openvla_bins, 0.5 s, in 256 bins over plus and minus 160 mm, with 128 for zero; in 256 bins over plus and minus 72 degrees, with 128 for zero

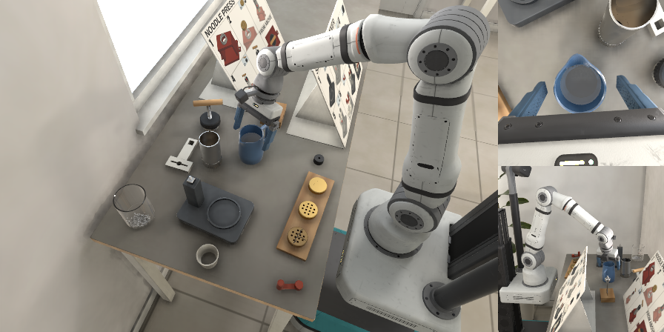R 7 -88 915, -25 74 62, -72 -57 39, 104. Base. Camera 794, 1 -57 -82

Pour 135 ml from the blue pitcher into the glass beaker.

128 145 153 128 128 128 241 128 128 128
